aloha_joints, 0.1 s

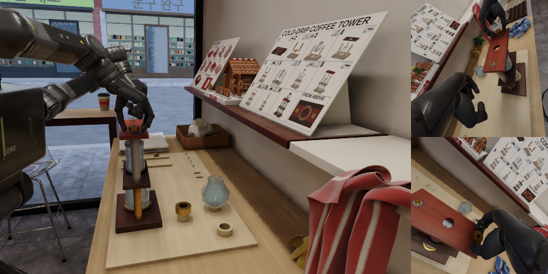R joints 139 25 -105 111 93 -68 72, 435 -13 1095, 0 -1 -100, 97 26 0, 36, tips 15 20 125, 23 71 126, 6 71 126, -10 42 57, -22 41 52. L joints 146 77 -106 126 108 -74 18, 362 253 1094, 0 0 -100, -82 57 0, 11, tips 17 -28 107, 17 -65 108, 7 -43 74, -10 -40 66, -22 -39 59. Torso joints 235. Base. Camera 642 -770 1281, 0 96 -27, 100 1 2
[2.542, 1.343, -1.849, 2.204, 1.889, -1.296, 0.306, 0.12, 0.017, -0.028, 0.107, 0.017, -0.065, 0.108, 0.007, -0.043, 0.074, -0.010, -0.040, 0.066, -0.022, -0.039, 0.059, 2.431, 0.443, -1.828, 1.943, 1.631, -1.191, 1.258, 0.38, 0.015, 0.020, 0.125, 0.023, 0.071, 0.126, 0.006, 0.071, 0.126, -0.010, 0.042, 0.057, -0.022, 0.041, 0.052, 0.235, 0.000, 0.000, 0.000]

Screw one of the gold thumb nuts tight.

[2.537, 1.346, -1.853, 2.205, 1.885, -1.293, 0.303, 0.12, 0.017, -0.028, 0.106, 0.017, -0.065, 0.108, 0.007, -0.043, 0.074, -0.010, -0.040, 0.066, -0.021, -0.039, 0.059, 2.293, 0.560, -1.732, 1.912, 1.730, -1.049, 0.699, 0.39, 0.015, 0.020, 0.125, 0.023, 0.072, 0.126, 0.006, 0.073, 0.126, -0.010, 0.041, 0.061, -0.021, 0.039, 0.058, 0.236, 0.000, 0.000, 0.000]
